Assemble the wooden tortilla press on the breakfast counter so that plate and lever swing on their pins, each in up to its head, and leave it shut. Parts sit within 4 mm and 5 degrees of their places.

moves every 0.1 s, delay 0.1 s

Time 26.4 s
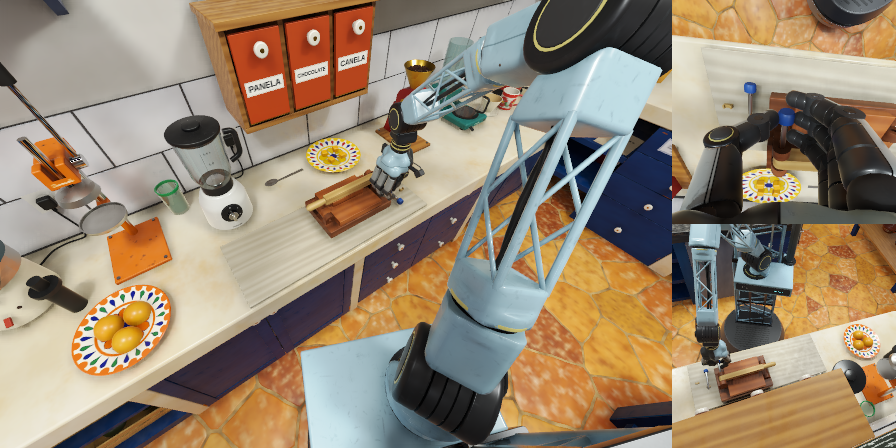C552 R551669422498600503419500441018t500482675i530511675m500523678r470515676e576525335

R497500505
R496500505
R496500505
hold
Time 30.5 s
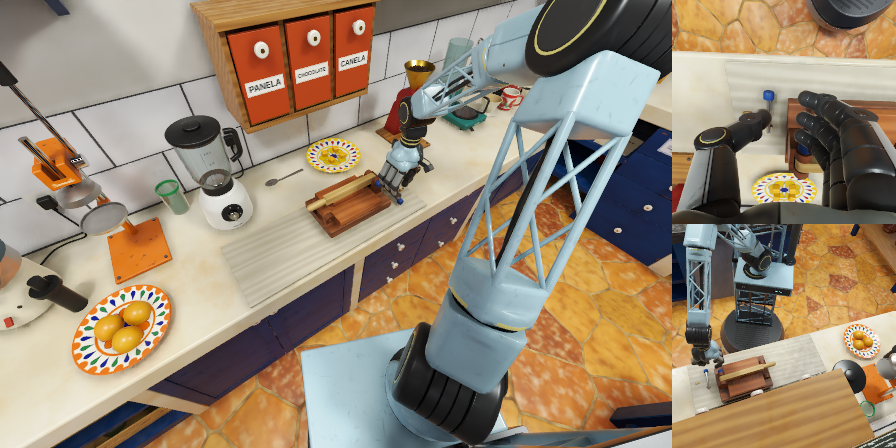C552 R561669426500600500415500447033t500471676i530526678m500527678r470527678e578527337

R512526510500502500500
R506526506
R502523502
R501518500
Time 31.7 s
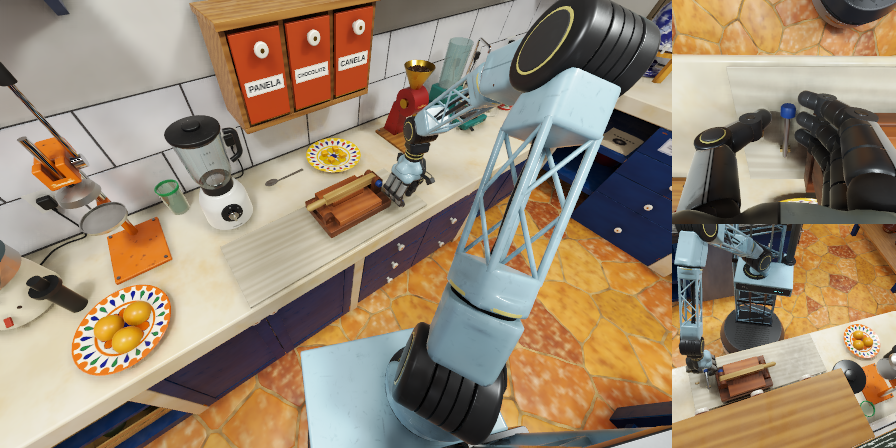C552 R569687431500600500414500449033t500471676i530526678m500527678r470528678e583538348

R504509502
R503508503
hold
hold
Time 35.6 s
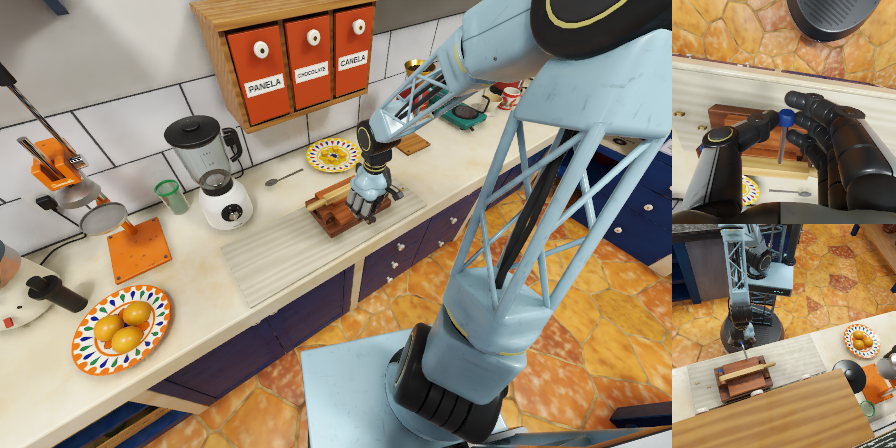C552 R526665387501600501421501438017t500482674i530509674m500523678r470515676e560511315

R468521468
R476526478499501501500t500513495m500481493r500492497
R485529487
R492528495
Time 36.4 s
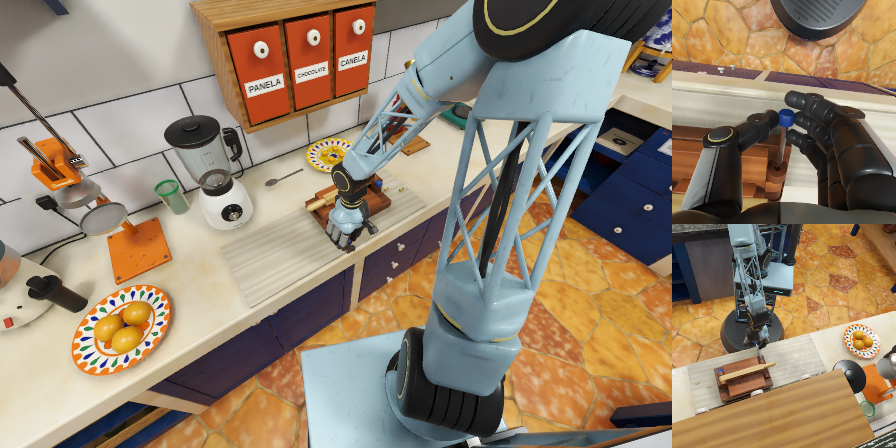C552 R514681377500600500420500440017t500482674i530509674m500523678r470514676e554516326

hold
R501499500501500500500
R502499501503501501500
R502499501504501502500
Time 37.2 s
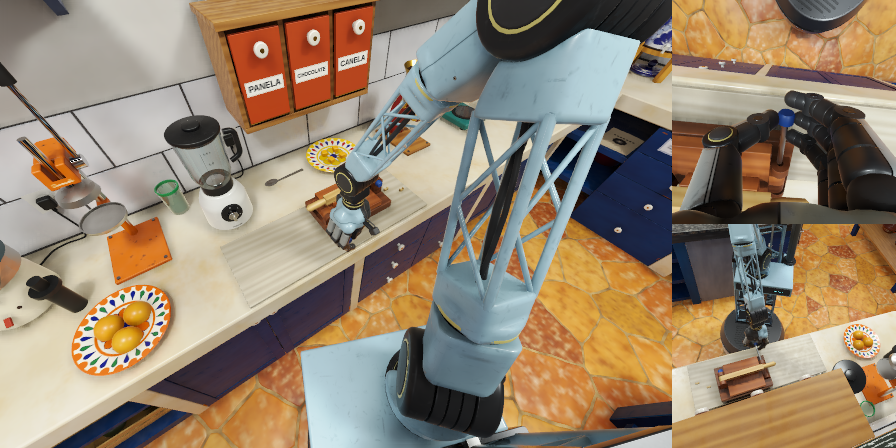C552 R515681378498600504420501440017t500482674i530509674m500523678r470514676e554515324

R497499504
R497500505
R497500505
R497500505
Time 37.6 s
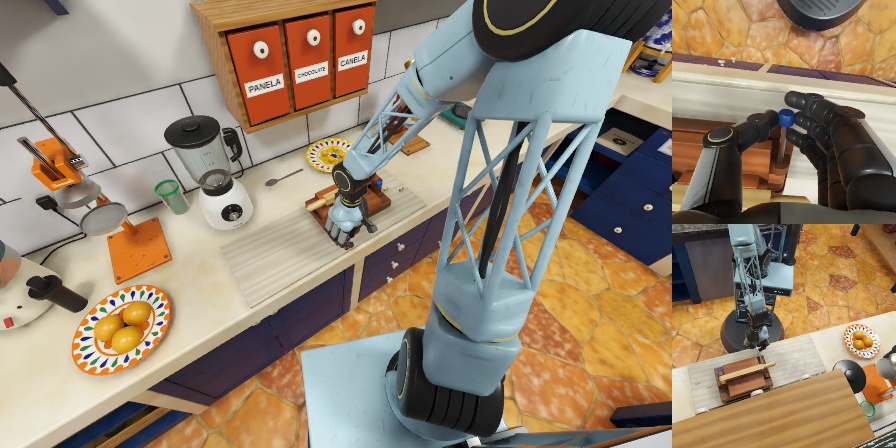C552 R513681380498600504420501440017t500482674i530509674m500522678r470514676e554516326

R497499504
R497499504
R497500505
R497500505
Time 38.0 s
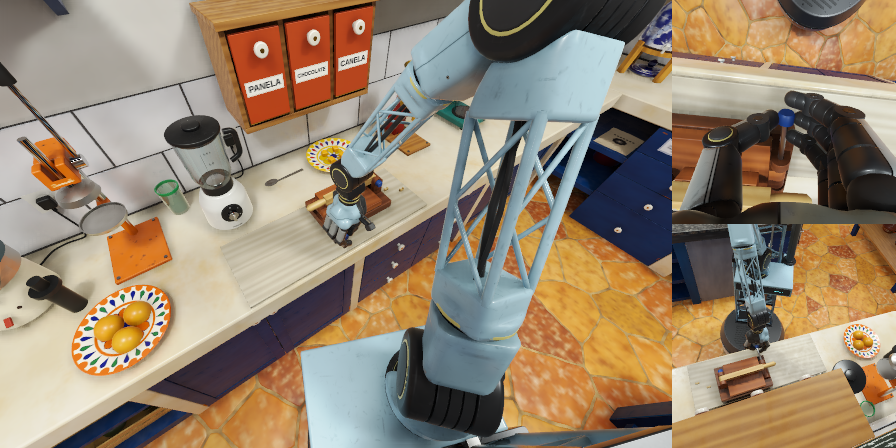C552 R512681382498600504420501440017t500482674i530509674m500522678r470514676e553517327

R497500505
R497499504t500513496m500480493
R498499504
R498500505
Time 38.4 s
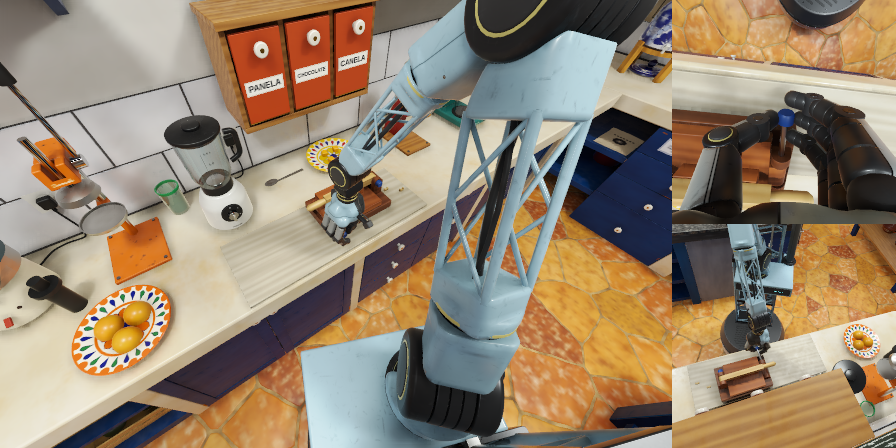C552 R511681384498600504420501440017t500481675i530509674m500522678r470514676e553517328

R497500505
R497500505t500515494i500499500r500492497
R497499505
R497499504
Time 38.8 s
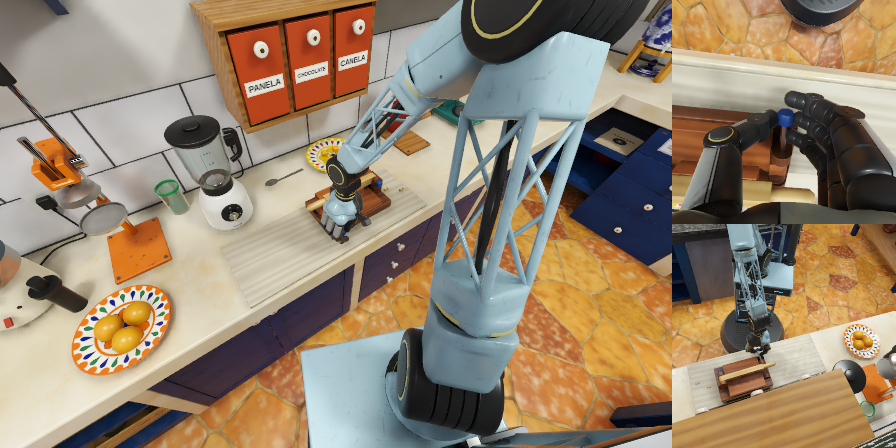C552 R510681386498600504420501440017t500481675i530509674m500522678r470514676e553518330

R498500503
hold
hold
hold
R500500499t500508497m500490497r500496499
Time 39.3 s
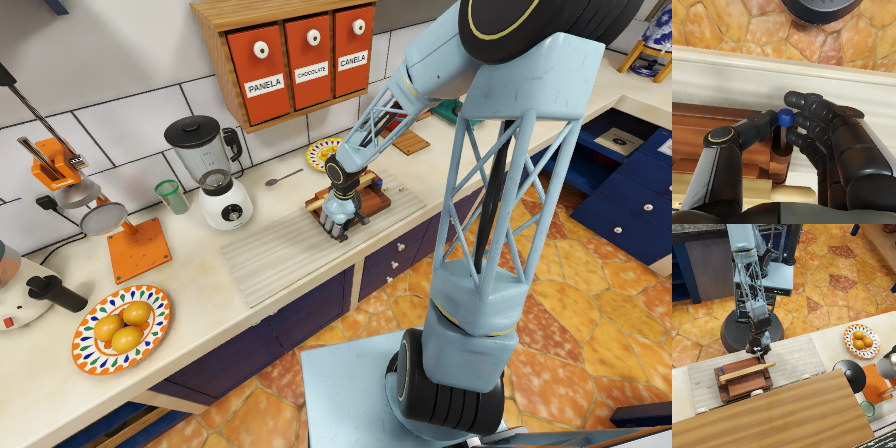C552 R509681387498600504420501440017t500481675i530508674m500522678r470514676e553518330

R499500499t500501500m500499500r500499500
Rt500499500i500501500m500501500r500501500
R499499499t500499500
Ri500502500m500500499r500501499
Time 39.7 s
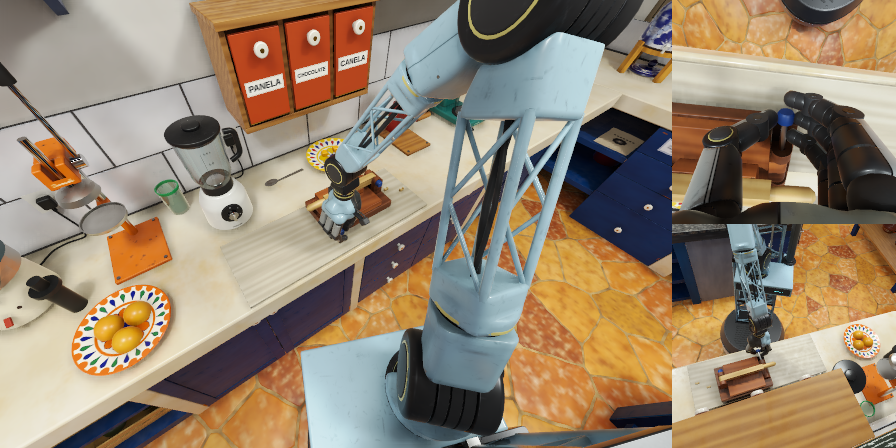C552 R509681386498600504420501440021t500479676i530509674m500524679r470515677e552518330

R500500498t500499499i500502500m500501499r500502499
R504500492t500495499i500506500m500504499r500506500
R509500485t500491500i500513503m500507500r500510502
R515499478i500514503m500505500r500509502
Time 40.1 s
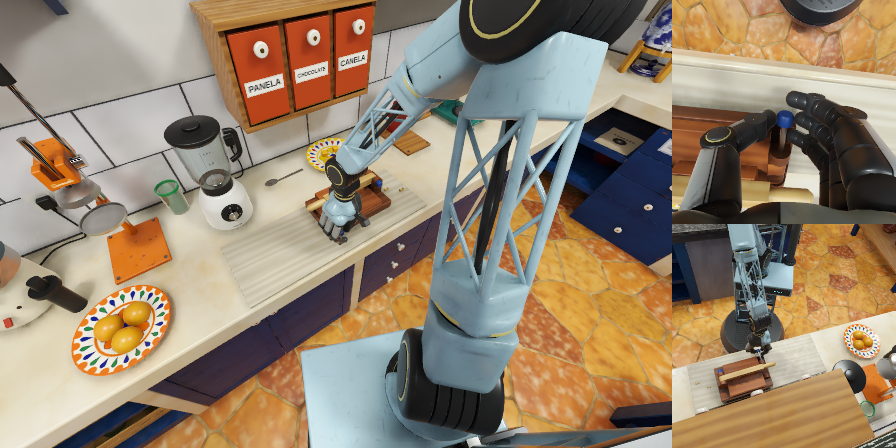C552 R510681384498600504420501440025t500477675i530512674m500526678r470518676e552518329

R519500475t500495501i500511503m500502500
R521501484499502499500i500507502m500498500r500503501
R520501497497504498500r500502500
R515502508496505498500
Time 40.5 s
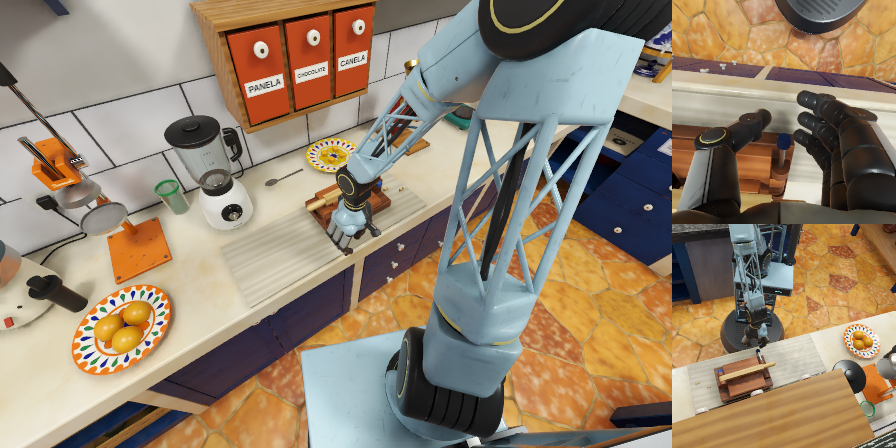C552 R517681377499600504419501442035t500471676i530525678m500529678r470526678e554515324

R509501512497504498500r500501500
R501501511
R495500511
R493500511
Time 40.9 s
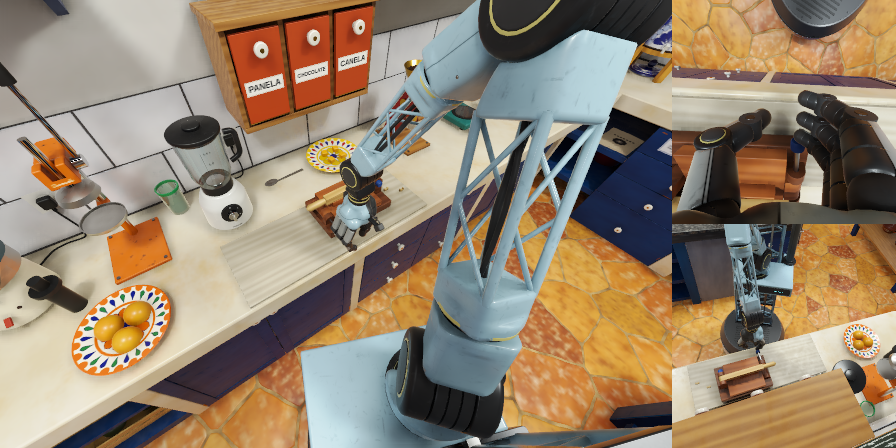C552 R520682381501600500416501445034t500471676i530526678m500527678r470527678e556516326

R492499512
R492500512
R493500511
R493500511
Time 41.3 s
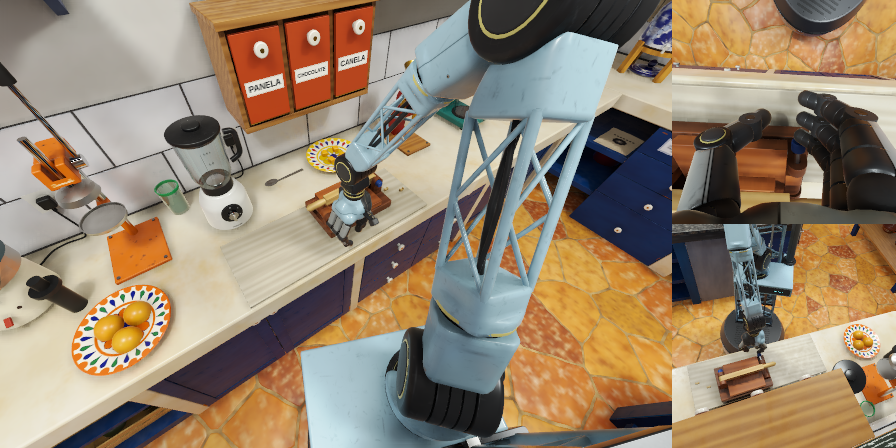C552 R516681386501600500416501445034t500471676i530526678m500527678r470527678e555519330

R493500511
R493500510
R495500508
R497500505
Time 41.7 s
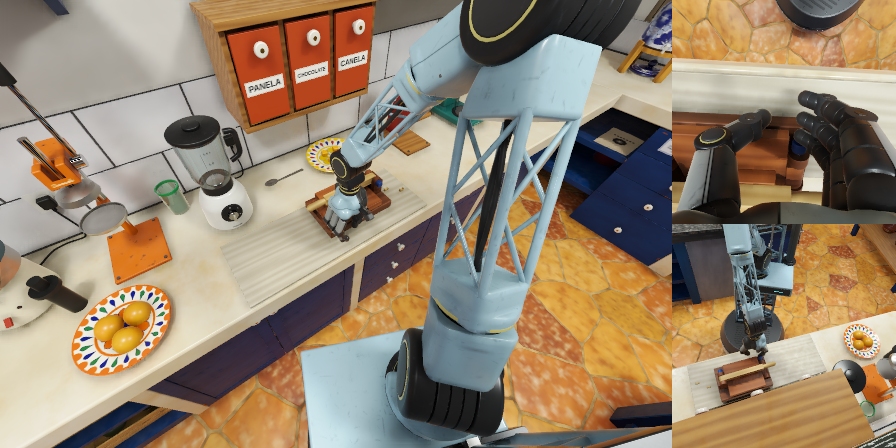C552 R514681390501600500416501445034t500471676i530526678m500527678r470527678e554520333

R497499504
hold
R499500501
hold
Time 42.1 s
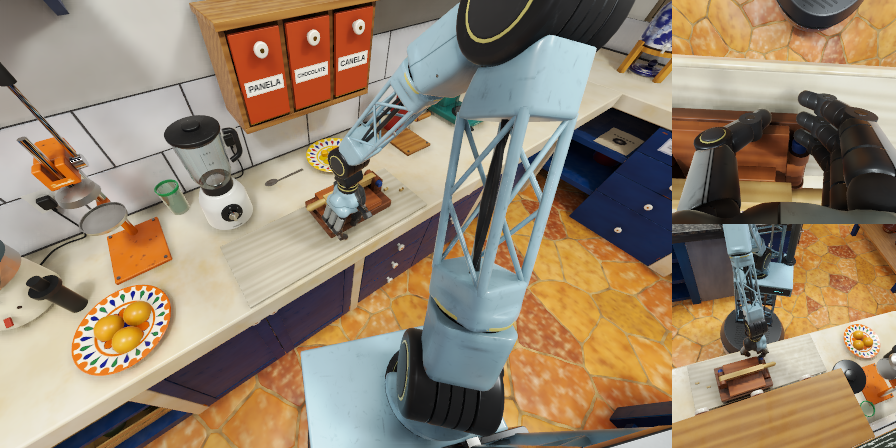C552 R513681391501600500416501445034t500471676i530526678m500527678r470527678e554521334

hold
R503493495t500499500i500502500m500501500r500502500
R506486491t500495500i500506500m500505500r500506500
R507474490t500492500i500509500m500508500r500510500
R504466494t500489500i500511500m500511500r500511500
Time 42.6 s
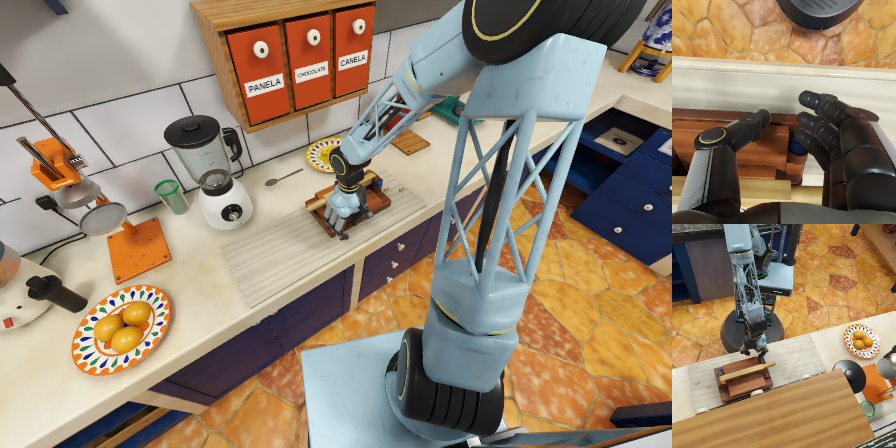C552 R514679389501600501416501445036t500470676i530528678m500528678r470529678e554519330

R502456496t500488500i500512500m500512500r500511500
R501451494t500487500i500512500m500512500r500511500
R503450489t500489500i500510500m500510500r500510500
R504453485
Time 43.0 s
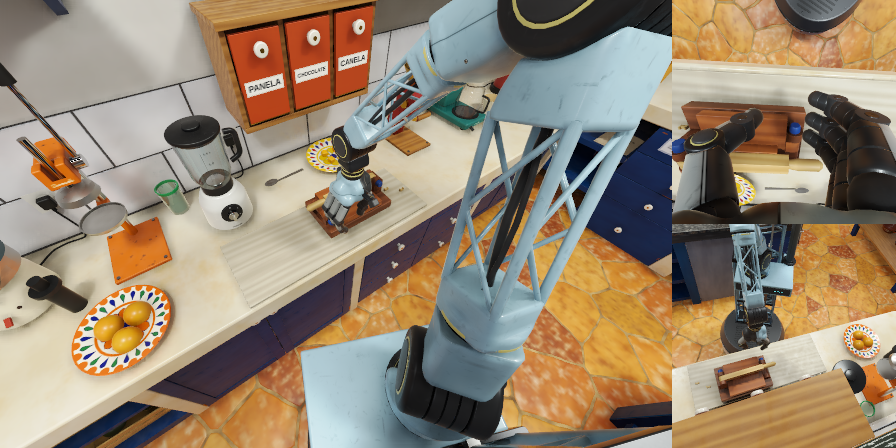C552 R515659386501600501416501445064t500455676i530543678m500543678r470543678e554509309

R505459483
R505465483r500501500
R504472485
R503479488
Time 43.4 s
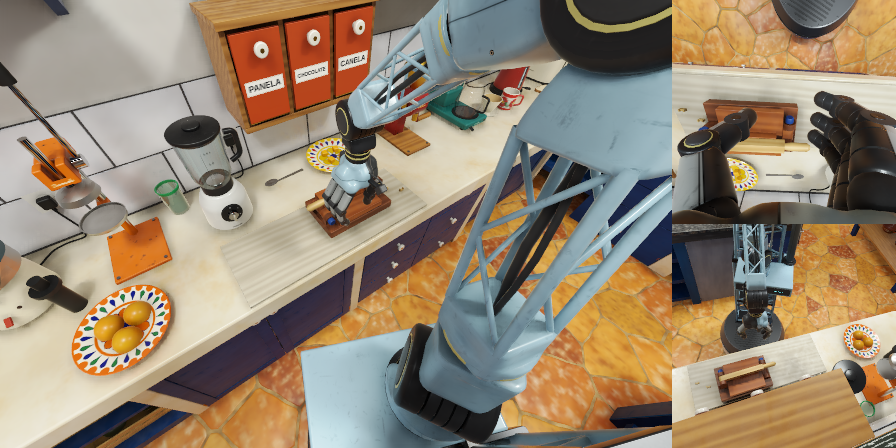C552 R517645380501600501416501445074t500450676i530547678m500547678r470548678e550505294

R502488493
R501496498
hold
hold
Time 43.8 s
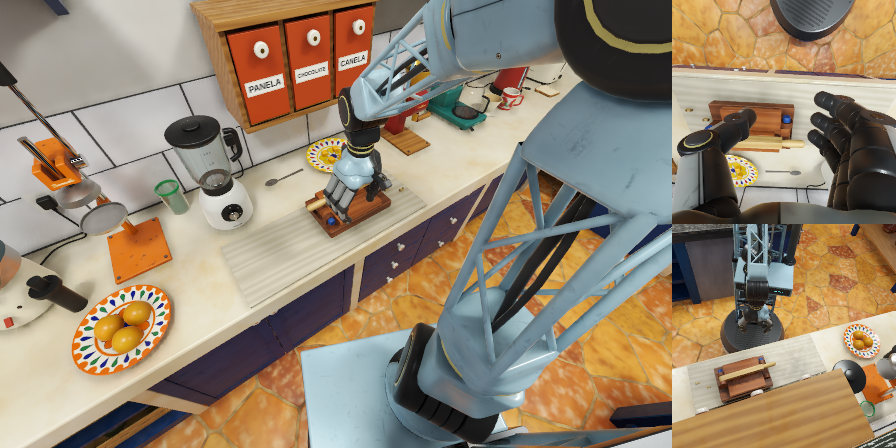C552 R518639377501600501416501445074t500450676i530548678m500548678r470548678e547503287

hold
hold
hold
hold
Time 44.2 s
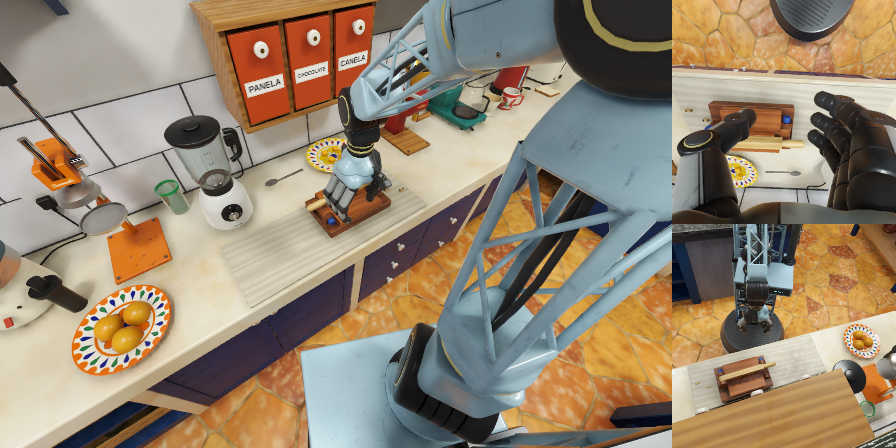C552 R518639377501600501416501445074t500450676i530548678m500548678r470548678e547503287

hold
hold
hold
hold
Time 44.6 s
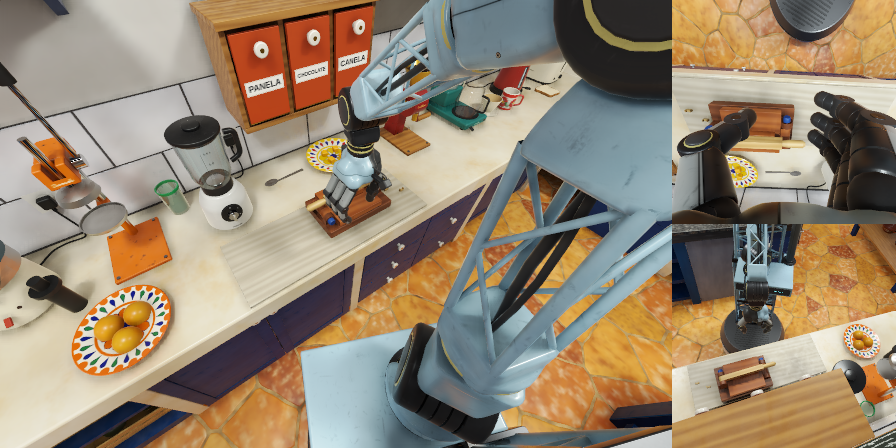C552 R518639377501600501416501445074t500450676i530548678m500548678r470548678e547503287

done
